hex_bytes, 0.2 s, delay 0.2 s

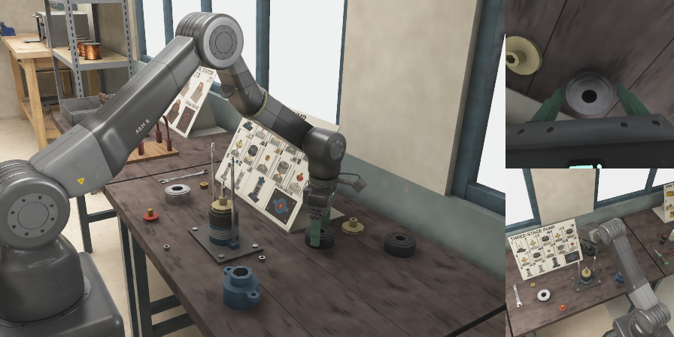R 167 576 1027, 0 100 -1, -38 -1 -93, 86. Base. Camera 606, 0 37 93, 100 0 0

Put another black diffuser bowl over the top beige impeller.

8027FD7FD80F7F77FF94D800800800
